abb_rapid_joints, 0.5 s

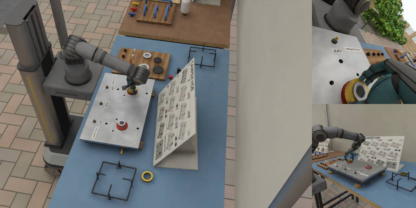R joints 68 40 57 84 -4 100 -130, 390 -130 66, -1 3 -100, -50 87 3, 39, tips 13 11 105, 20 63 105, 6 63 106. Torso joints 460. Base. Camera 657 -1205 1229, -9 65 -76, 99 17 3
MoveAbsJ [68.4,39.8,57.4,83.7,-3.8,99.5,-129.7], vmax, fine, tool0;
g_MoveTo 39.0;
Set_thumb [13.4,11.3,104.5];
Set_index [20.0,62.9,105.5];
Set_middle [5.7,62.9,105.5];
Set_torso [459.7];
Set_base [0.0,0.0,0.0];

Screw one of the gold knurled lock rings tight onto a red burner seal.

MoveAbsJ [68.4,39.3,57.3,84.4,-4.2,98.6,-129.7], vmax, fine, tool0;
g_MoveTo 24.1;
Set_thumb [14.8,37.2,98.6];
Set_index [18.9,50.1,103.1];
Set_middle [5.3,50.3,101.8];
